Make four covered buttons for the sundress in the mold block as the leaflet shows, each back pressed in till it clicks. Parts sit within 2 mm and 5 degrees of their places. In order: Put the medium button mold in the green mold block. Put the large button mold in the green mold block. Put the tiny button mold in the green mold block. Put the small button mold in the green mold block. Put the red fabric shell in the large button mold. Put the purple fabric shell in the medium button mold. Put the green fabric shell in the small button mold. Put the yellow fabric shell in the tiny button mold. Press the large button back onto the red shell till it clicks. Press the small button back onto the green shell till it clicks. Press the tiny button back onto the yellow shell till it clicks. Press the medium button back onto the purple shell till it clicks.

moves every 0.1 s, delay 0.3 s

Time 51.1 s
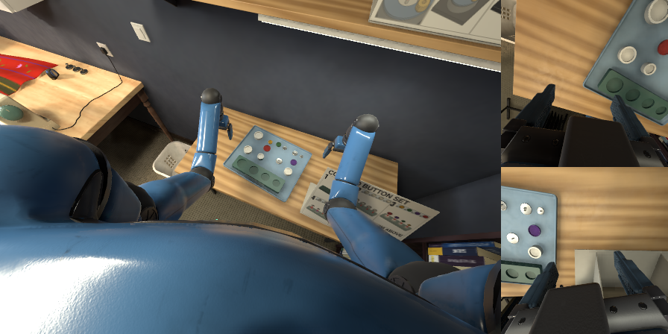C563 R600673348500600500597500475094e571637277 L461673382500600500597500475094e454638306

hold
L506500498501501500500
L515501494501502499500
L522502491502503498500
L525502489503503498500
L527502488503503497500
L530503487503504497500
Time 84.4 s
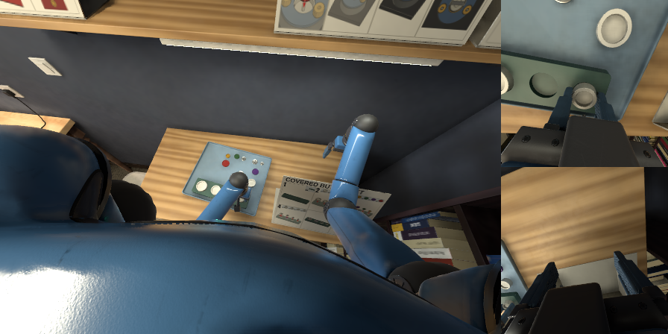C563 R599673348500600500597500475094e571637277 L487713312500600500595500470039e440650247

hold
L499500500
hold
hold
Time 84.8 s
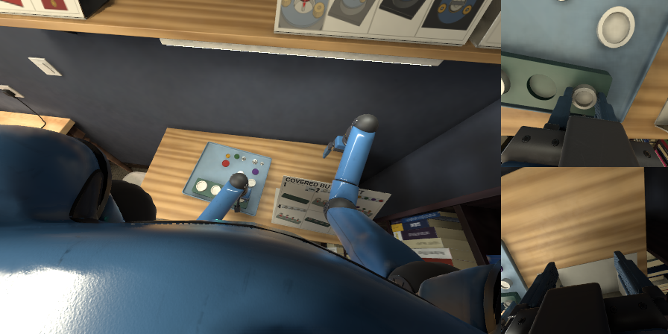C563 R599673348500600500597500475094e571637277 L487714312500600500595500470039e440650247

L500500500
L500500500500500500514
L500500500500500500513
hold
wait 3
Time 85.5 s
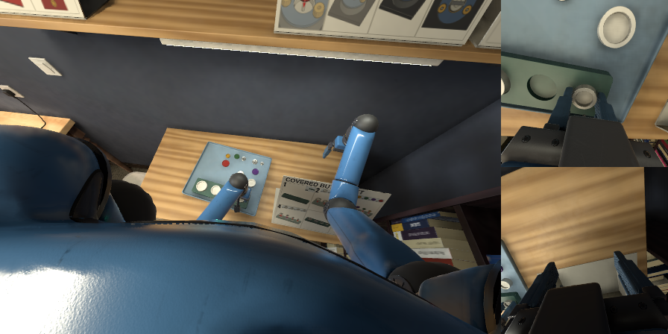C563 R599673348500600500597500475094e571637277 L487714312500600500595500470039e440650247

hold
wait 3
L500494500
L501488501
L503485505
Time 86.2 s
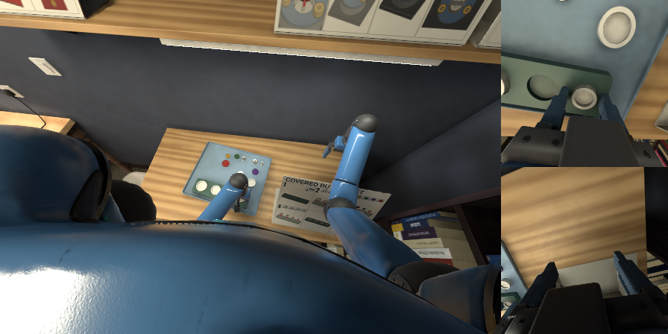C563 R599673348500600500597500475094e571637277 L487714312500600500595500470052e440650247

L506486509500500500510
L509489515
L512493520
L514497524
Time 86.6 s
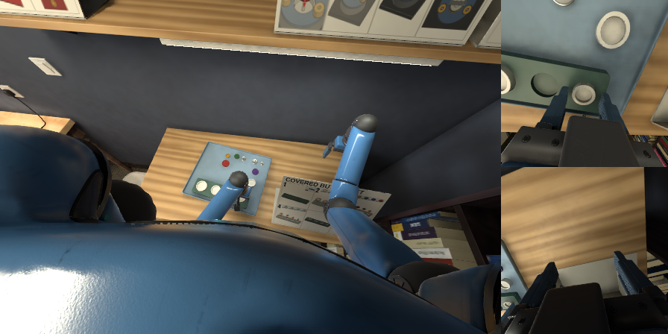C563 R599673348500600500597500475094e571637277 L488709313500600500595500470052e442650249

L514499525
L513501524
L512503522
L511505519
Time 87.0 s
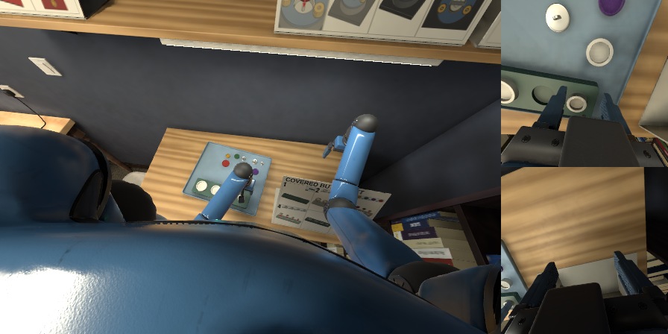C563 R599673348500600500597500475094e571637277 L493707322500600500595500470062e448651258

L510506516
L507508512
L504509508
L501505503
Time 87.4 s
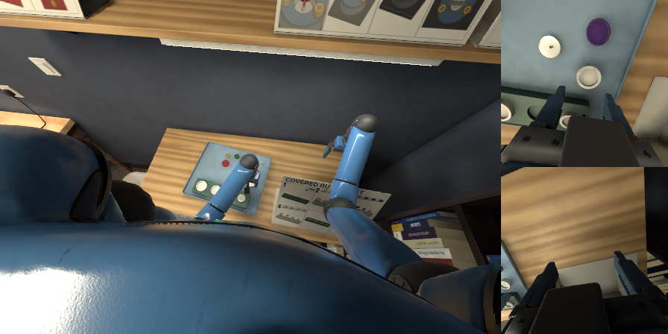C563 R599673348500600500597500475094e571637277 L499709332500600500595500470062e454651267

L500501501
hold
hold
L500503500
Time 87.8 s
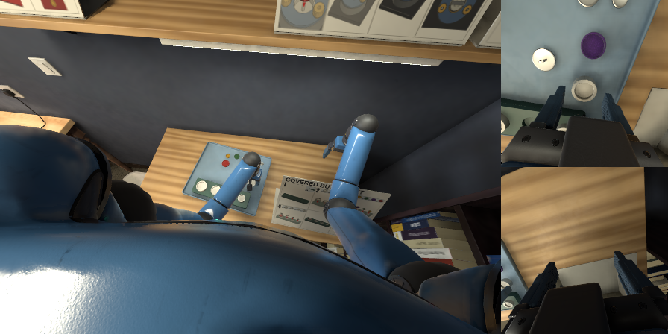C563 R599673348500600500597500475094e571637277 L500712335500600500595500470062e455651268

L500507500
L500509500
L500510500
L500510500
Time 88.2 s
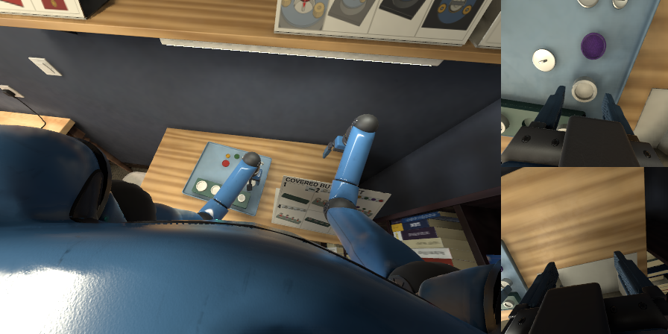C563 R599673348500600500597500475094e571637277 L500713335500600500595500470062e455651269

L500508499
L500504500
hold
hold
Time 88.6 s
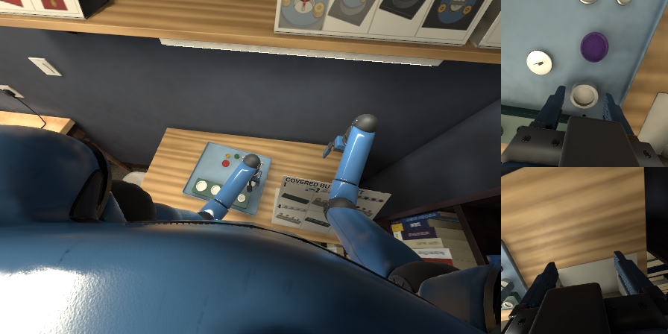C563 R599673348500600500597500475094e571637277 L500717335500600500595500470062e455651269

L500500500500500500477
hold
hold
L500499499
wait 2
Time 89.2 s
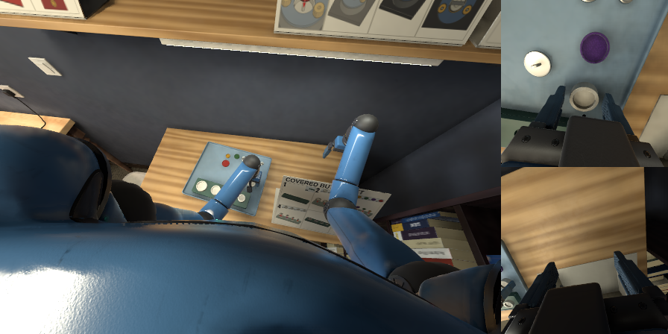C563 R599673348500600500597500475094e571637277 L500718335500600500595500470062e455651269

hold
L500500500500500500493
hold
L500500500500500500504
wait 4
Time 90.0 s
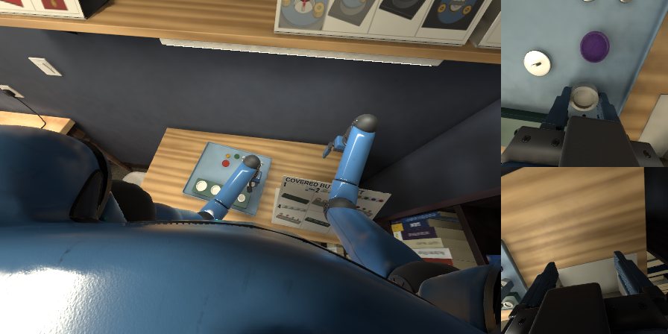C563 R599673348500600500597500475094e571637277 L500718335500600500595500470045e455651269

hold
L500492500
L500483500
L497477499
L493474496
L485477491
L476482485
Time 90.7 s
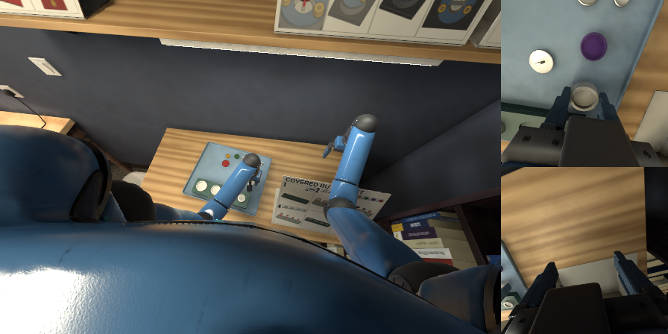C563 R599673348500600500597500475094e571637277 L500711334500600500595500470045e455651268

L470490482
L467497480
L467502480
L468505481
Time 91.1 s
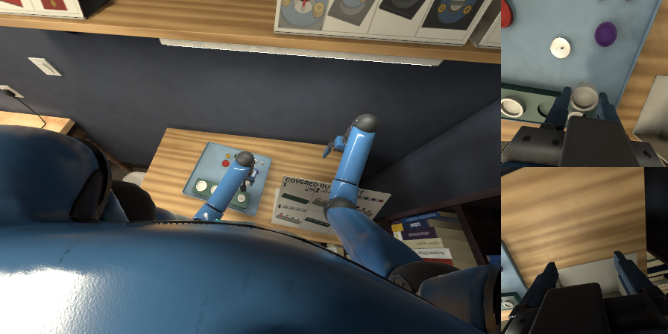C563 R599673348500600500597500475094e571637277 L490703329500600500595500470045e449651260

L472507483
L476509485
L482511489
L488511492
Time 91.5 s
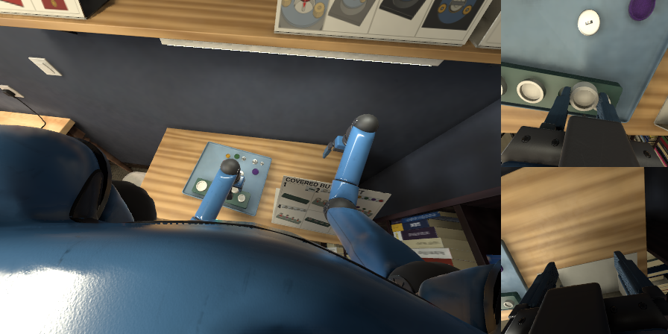C563 R599673348500600500597500475094e571637277 L476705321500600500595500470045e444650248

L494508496
L498504499
L500503500
L500502500
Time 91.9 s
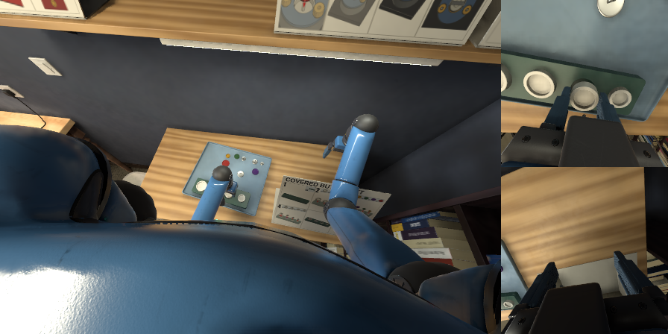C563 R599673348500600500597500475094e571637277 L471710317500600500595500470045e443649242

hold
hold
hold
hold
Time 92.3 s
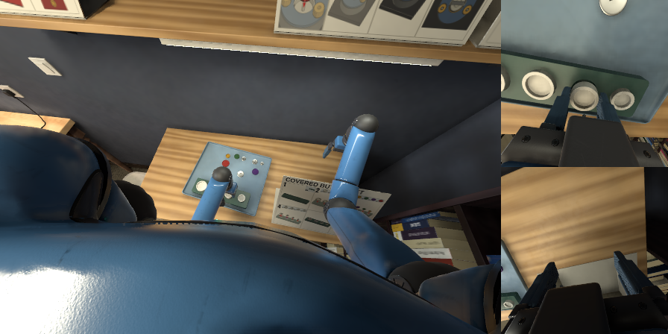C563 R599673348500600500597500475094e571637277 L470711317500600500595500470045e443649242

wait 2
L500501500
L499502500
L499503500
L500504500
L500504500
L500504499
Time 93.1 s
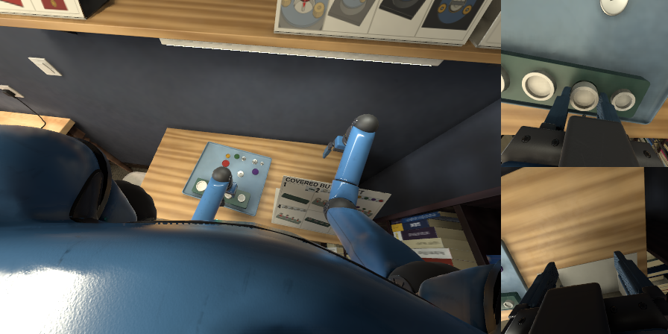C563 R599673348500600500597500475094e571637277 L470712317500600500595500470045e443649242

L500504499
L500504500
hold
hold
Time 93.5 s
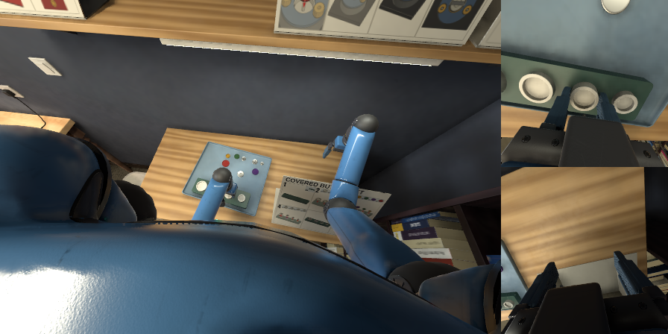C563 R599673348500600500597500475094e571637277 L470714317500600500595500470045e443649242

hold
L500500500
L501500500500500500514
L501500500500500500513
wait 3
